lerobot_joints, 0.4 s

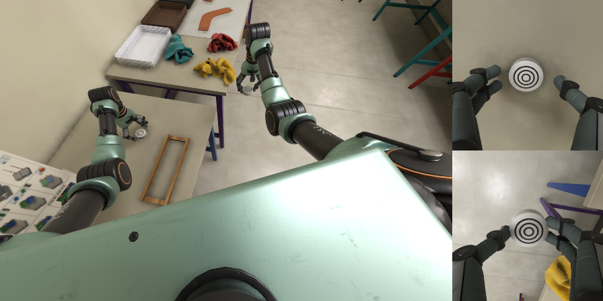R joints 49 5 59 3 -107 -78, 643 -281 140, 0 0 -100, 26 97 0, 43, tips 0 -30 145, 12 31 146, -12 30 146. L joints 41 6 54 5 -95 -38, 620 295 35, 0 0 -100, -82 57 0, 72, tips 0 45 146, 12 -44 146, -12 -44 146. Torso joints 708. Base. Camera 113 -17 686, 40 -11 -91, -27 -96 0
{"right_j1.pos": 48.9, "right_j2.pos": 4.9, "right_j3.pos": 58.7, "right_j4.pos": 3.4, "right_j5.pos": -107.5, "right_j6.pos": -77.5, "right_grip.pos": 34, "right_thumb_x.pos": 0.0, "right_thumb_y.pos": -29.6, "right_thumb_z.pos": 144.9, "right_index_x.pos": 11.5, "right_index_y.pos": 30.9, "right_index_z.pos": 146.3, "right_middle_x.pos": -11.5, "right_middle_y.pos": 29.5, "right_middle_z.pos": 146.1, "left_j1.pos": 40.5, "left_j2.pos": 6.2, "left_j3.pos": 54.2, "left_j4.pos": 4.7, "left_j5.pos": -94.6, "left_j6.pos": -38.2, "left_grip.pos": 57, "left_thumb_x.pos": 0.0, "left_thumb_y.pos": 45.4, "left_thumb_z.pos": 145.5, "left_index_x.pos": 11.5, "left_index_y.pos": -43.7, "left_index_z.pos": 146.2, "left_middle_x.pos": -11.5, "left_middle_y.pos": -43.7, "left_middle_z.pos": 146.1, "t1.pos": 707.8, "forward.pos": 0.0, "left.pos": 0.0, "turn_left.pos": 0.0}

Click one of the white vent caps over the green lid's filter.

{"right_j1.pos": 48.9, "right_j2.pos": 4.9, "right_j3.pos": 58.7, "right_j4.pos": 3.4, "right_j5.pos": -107.5, "right_j6.pos": -77.5, "right_grip.pos": 22, "right_thumb_x.pos": 0.0, "right_thumb_y.pos": -9.4, "right_thumb_z.pos": 138.9, "right_index_x.pos": 11.5, "right_index_y.pos": 13.5, "right_index_z.pos": 142.3, "right_middle_x.pos": -11.5, "right_middle_y.pos": 11.7, "right_middle_z.pos": 141.3, "left_j1.pos": 40.9, "left_j2.pos": 6.4, "left_j3.pos": 52.8, "left_j4.pos": 4.8, "left_j5.pos": -93.5, "left_j6.pos": -38.4, "left_grip.pos": 58, "left_thumb_x.pos": 0.0, "left_thumb_y.pos": 46.0, "left_thumb_z.pos": 145.5, "left_index_x.pos": 11.5, "left_index_y.pos": -43.4, "left_index_z.pos": 146.2, "left_middle_x.pos": -11.5, "left_middle_y.pos": -43.4, "left_middle_z.pos": 146.1, "t1.pos": 707.9, "forward.pos": 0.0, "left.pos": 0.0, "turn_left.pos": 0.0}
